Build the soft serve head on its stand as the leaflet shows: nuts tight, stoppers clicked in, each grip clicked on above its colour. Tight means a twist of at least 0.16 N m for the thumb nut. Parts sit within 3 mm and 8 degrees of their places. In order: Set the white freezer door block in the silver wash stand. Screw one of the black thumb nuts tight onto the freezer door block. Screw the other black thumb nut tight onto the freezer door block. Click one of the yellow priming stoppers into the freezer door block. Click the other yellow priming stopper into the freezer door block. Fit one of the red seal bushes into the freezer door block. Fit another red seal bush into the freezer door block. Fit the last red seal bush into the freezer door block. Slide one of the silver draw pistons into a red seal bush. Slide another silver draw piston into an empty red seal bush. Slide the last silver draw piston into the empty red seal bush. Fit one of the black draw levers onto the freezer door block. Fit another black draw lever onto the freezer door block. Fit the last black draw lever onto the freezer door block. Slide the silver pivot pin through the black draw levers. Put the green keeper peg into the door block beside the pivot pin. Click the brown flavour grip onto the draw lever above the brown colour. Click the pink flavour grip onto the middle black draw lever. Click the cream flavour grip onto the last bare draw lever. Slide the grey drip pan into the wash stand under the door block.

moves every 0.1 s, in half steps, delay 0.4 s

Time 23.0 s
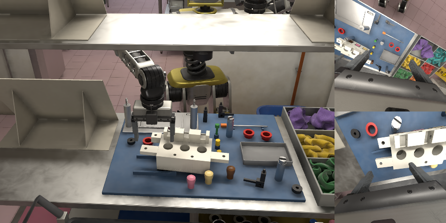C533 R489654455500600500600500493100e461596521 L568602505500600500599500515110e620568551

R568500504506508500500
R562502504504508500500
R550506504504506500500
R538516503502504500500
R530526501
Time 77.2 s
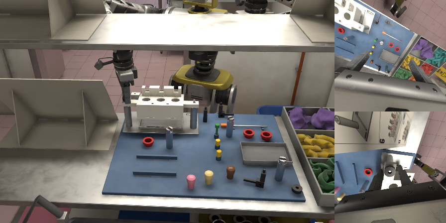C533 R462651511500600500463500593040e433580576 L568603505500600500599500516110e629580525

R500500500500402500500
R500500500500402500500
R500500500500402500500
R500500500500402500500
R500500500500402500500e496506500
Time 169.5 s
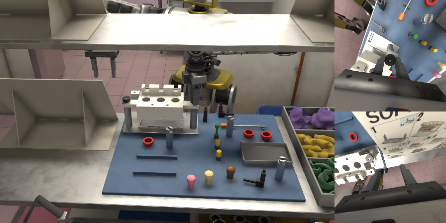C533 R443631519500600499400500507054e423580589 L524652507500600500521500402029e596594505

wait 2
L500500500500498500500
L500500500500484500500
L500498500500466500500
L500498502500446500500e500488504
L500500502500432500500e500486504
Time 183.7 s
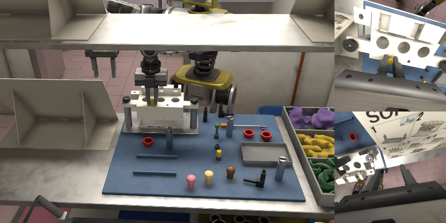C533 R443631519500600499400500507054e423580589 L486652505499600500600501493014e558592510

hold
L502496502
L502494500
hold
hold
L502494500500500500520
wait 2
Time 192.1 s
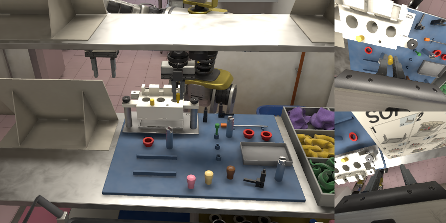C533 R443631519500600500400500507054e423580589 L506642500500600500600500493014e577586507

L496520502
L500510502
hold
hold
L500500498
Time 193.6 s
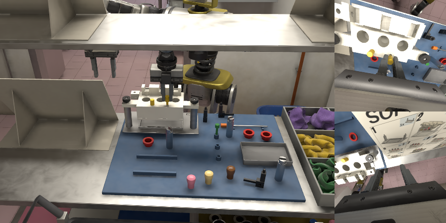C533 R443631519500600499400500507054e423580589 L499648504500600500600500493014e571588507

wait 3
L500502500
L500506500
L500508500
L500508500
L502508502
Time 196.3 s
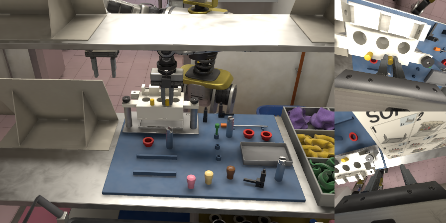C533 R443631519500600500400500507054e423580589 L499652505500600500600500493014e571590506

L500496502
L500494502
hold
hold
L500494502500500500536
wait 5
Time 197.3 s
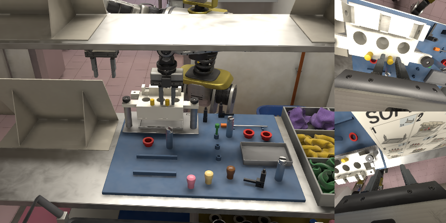C533 R443631519500600499400500507054e423580589 L499651505500600500600500493044e571590506

L500492500
L500482500
L500466500
L504458500e504474508
L516462499
L532476497
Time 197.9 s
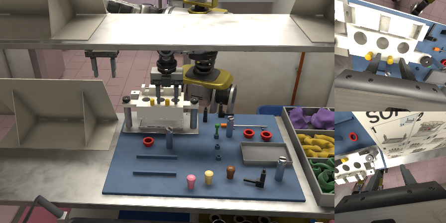C533 R443631519500600500400500507054e423580589 L499650505500600500600500493050e571589506

L552490492
L568498490
L586502487
L598506487
L603506485
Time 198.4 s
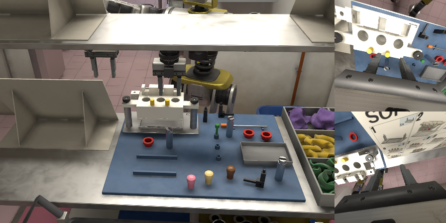C533 R443631519500600500400500507054e423581589 L503642505500600500600500493050e575585507

L603506485e598510517
L603506485e595510523
L601504485e591516529
L599504485e587522533
L596506487e583524539
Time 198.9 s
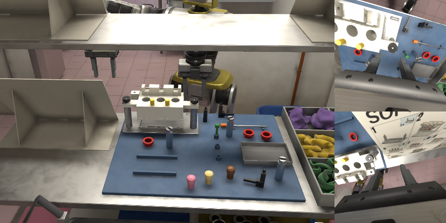C533 R443631519500600499400500507054e423581589 L526642501499600500600501493050e598587507

L592504491
L584508493
L572520492
L560536494
L546552493
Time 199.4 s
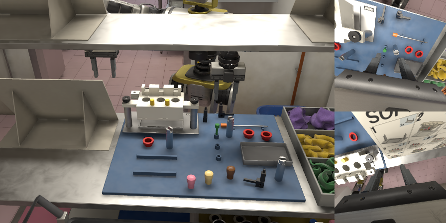C533 R443631519500600499400500507054e423581589 L552644497499600500600501493050e623592515

L534560495
L522556497
L514548498
L508544498
L504544498
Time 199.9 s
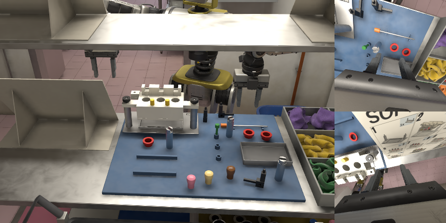C533 R443631519500600499400500507054e423581589 L571651495500600500600500493050e637600524

L502548498e500504498
L500548500
L500540502
L500526502
L500510500
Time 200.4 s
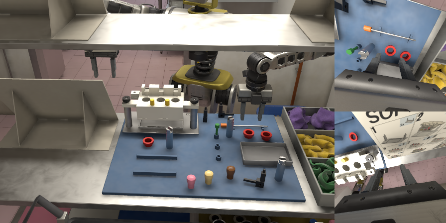C533 R443631519500600499400500507054e423580589 L574666495500600500600500493050e639605526

hold
L500500500
hold
hold
L500506500
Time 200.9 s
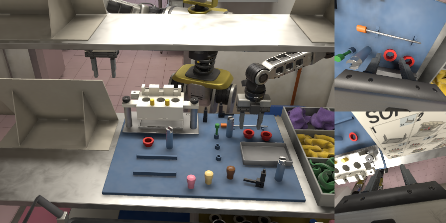C533 R443631519500600499400500507054e423580589 L574673495500600500600500493050e639605525

L500512498
L500520498
L500526498
L502526498
L502518498
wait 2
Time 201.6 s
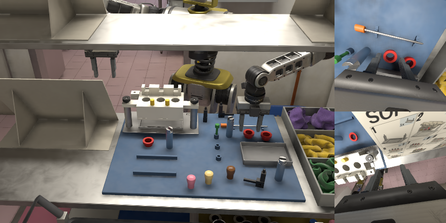C533 R443631519500600499400500507054e423580589 L574677495500600500600500493050e638606525

hold
L500500500500500500494
hold
L500500500500500500494
hold
L500500500500500500494
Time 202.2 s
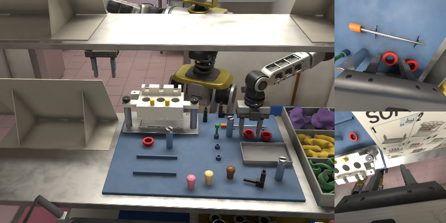C533 R443631519500600499400500507054e423580589 L575680494500600500600500493050e638607525

hold
L500500500500500500494
hold
hold
L498492500
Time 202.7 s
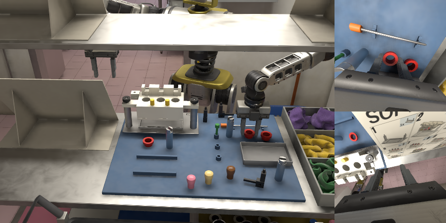C533 R443631519500600499400500507054e423580589 L575680494500600500600500493039e638607525

L498482500
L498470500
L500462502
L496458502
L490454504
L484446505
L480436509e490476494
L474424509
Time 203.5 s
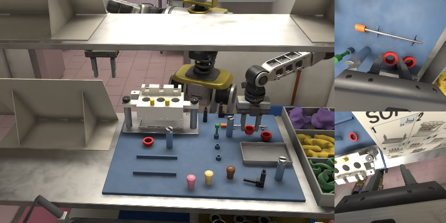C533 R443631519500600500400500507054e423580589 L574673495500600500600500493039e639605526

L468416507
L458420509
L448432512
L433448516
L421462519e437460466
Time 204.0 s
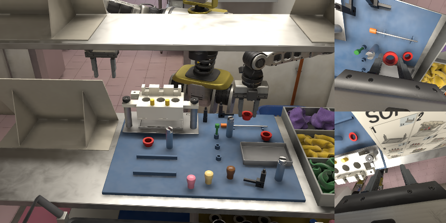C533 R443631519500600500400500507054e423581589 L569656496500600500600500493039e635599523

L411480521e427462464
L407494521e421470465
L403500521e415478467
L403498521e413480473
L403498519e411482477
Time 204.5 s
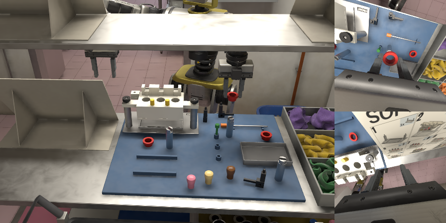C533 R443631519500600500400500507054e423581589 L552641501500600500600500493039e620590515

L405500519e410486483
L405500519e408490489
L405500521e408492495
L407500521e410494501
L411500521e414496507
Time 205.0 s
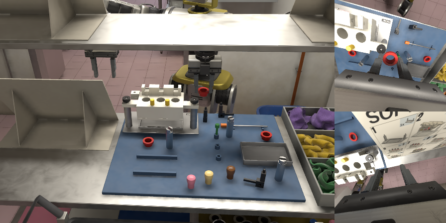C533 R443631519500600499400500507054e423580589 L527640506501600500600500493039e596584508

L421500517
L436502514
L456512509
L470524505
L486530502
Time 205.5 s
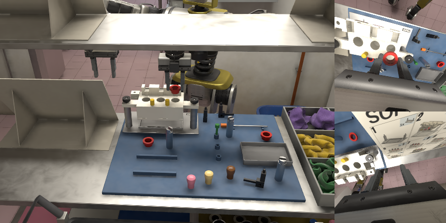C533 R443631519500600500400500507054e423581589 L504640511501600500600500493039e576583508

L496530500
L500526500
L502520500
hold
L500504498
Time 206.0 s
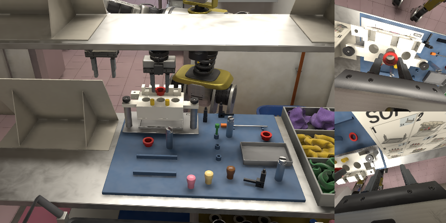C533 R443631519500600499400500507054e423581589 L493645513500600500600500493039e565586509

hold
L500500500
hold
L500502502
L500504504
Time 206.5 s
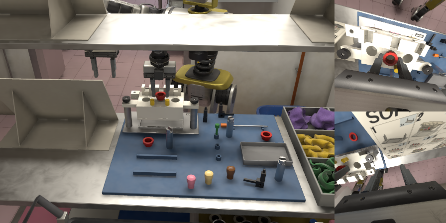C533 R443631519500600499400500507054e423581589 L493649513500600500600500493039e565587509

hold
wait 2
L500504500
L500508500
L502510500
L502510500
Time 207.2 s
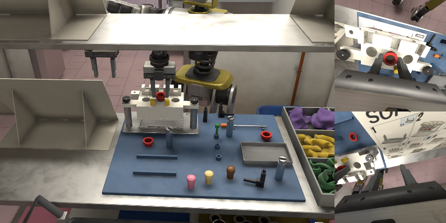C533 R443631519500600499400500507054e423581589 L493649514500600500600500493039e565588509

L500510500
L500510502
L500510500
L500510500
hold
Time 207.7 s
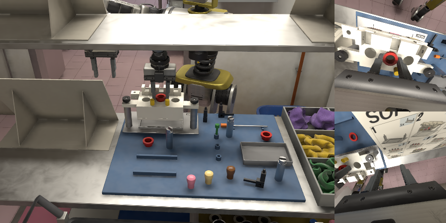C533 R443631519500600499400500507054e423581589 L493652514500600500600500493039e565589508

hold
hold
L500506500500500500514
L500506500500500500511
hold
hold
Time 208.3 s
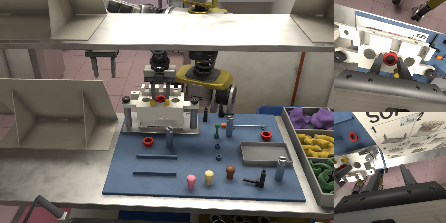C533 R443631519500600499400500507054e423581589 L493653514500600500600500493039e565589508

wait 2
L500498502
L500486502
L500468502
L502454500
L506452496
L514458494
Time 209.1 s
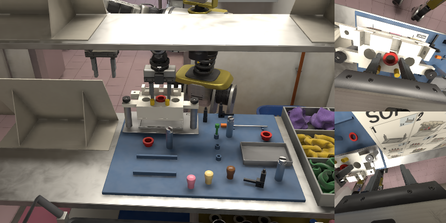C533 R443631519500600500400500507054e423581589 L493653514500600500600500493050e565589508

L532474493e532482499
L550492492e550488494
L569500484e568496490
L583504481e582502491
L593504481e592506495
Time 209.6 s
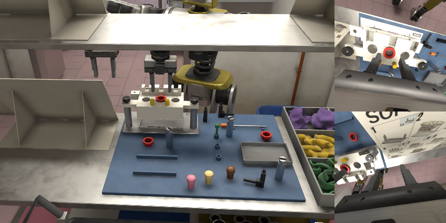C533 R443631519500600499400500507054e423581589 L495642514500600500600500493050e567585509

L595502481e596506501
L595502481
L593502479
L595502477
L597502477
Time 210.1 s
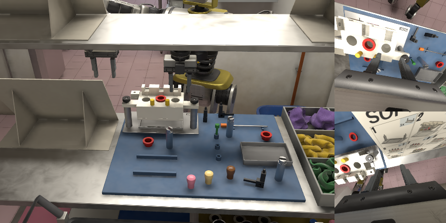C533 R443631519500600500400500507054e423581589 L516642509499600500600501493050e591584507

L599504477
L597506479e587520537
L597504479e581520541
L595504477e575526544
L595506477e569532546
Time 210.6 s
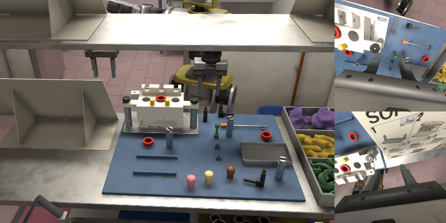C533 R443631519500600499400500507054e423581589 L539642504499600500600501493050e611588511

L593508477e562532548
L585506481
L577510482
L565524484
L556540486
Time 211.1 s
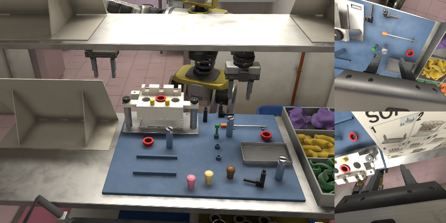C533 R443631519500600500400500507054e423581589 L567644497499600500600501493050e636597524

L544552489
L532558493
L520554495
L514546494
L508540496
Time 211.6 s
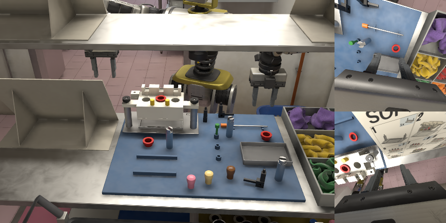C533 R443631519500600499400500507054e423581589 L584649493500600500600500493050e644603532

L504540498
L502546500
L502548498
L500538498
L498524500
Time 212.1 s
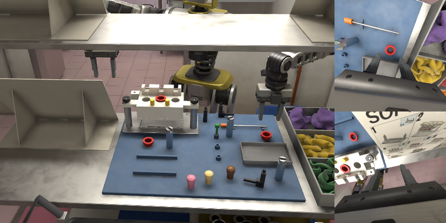C533 R443631519500600499400500507054e423581589 L590662492500600500600500493050e647607536

hold
hold
L500500500
hold
hold
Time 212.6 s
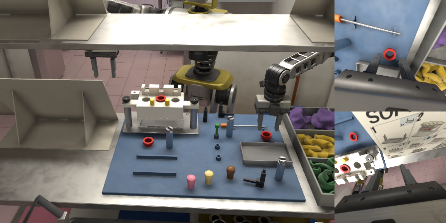C533 R443631519500600500400500507054e423581589 L590673491500600500600500493050e646609535

L500506500
L500512500
L500522498
L500526498
L500524498
L500516500
L500508500
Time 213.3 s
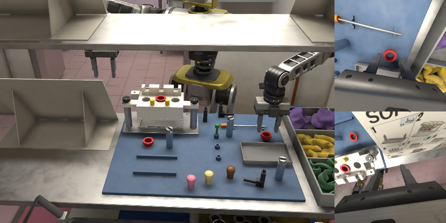C533 R443631519500600499400500507054e423581589 L590676491500600500600500493050e646609535

hold
hold
hold
L500500500500500500494
hold
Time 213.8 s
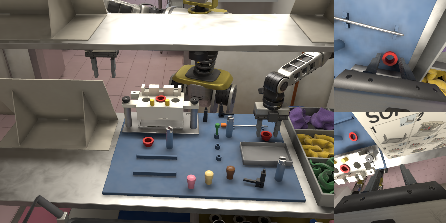C533 R443631519500600499400500507054e423581589 L590679491500600500600500493050e646609534

L500500500500500500494
hold
L500500500500500500494
hold
L500500500500500500494
hold
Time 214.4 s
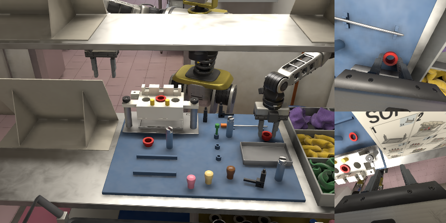C533 R443631519500600500400500507054e423581589 L590679491500600500600500493038e646609534

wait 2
L500492500
L498484500
L498472500
L498462502
L494456502
L490454504
L482446503e494482494
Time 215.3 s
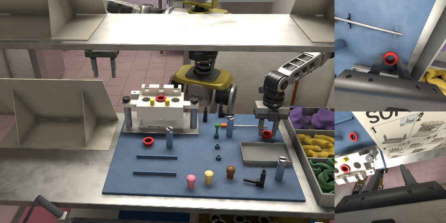C533 R443631519500600500400500507054e423581589 L590677491500600500600500493037e646609535

L474438505
L468426507
L464422509
L454422511
L444428514
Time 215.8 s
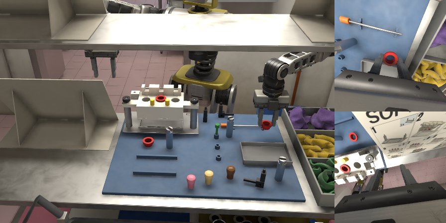C533 R443630519500600499400500507054e423580589 L587664492500600500600500493037e645606533

L429444520e457458463
L419464523
L411480523
L407494525
L407500525
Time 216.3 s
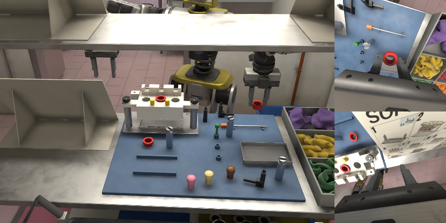C533 R443631519500600500400500507054e423580589 L576646494500600500600500493037e640600527

L405500525e425470462
L403500523e417470465
L401500523e411474469
L401500523e409480473
L405500523e411484479
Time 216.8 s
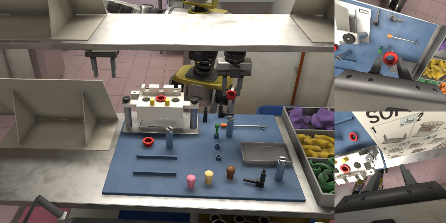C533 R443631519500600500400500507054e423581589 L553641501500600500600500493037e623591516

L407502525e410488487
L409502525e412490493
L421500519e422492497
L435500516
L456512511
